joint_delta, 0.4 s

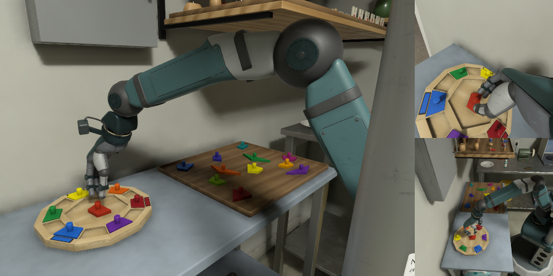R joints -53 23 88 44 27, 395 488 67, -30 6 -95, 83 50 -23, 24, tips 15 27 124, 24 66 126, 6 66 126. Torso joints 395. Base. Camera -216 356 367, 94 -20 -28, -20 -98 1

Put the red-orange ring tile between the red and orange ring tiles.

R487459577369245499t500500500m500500500 B500500500
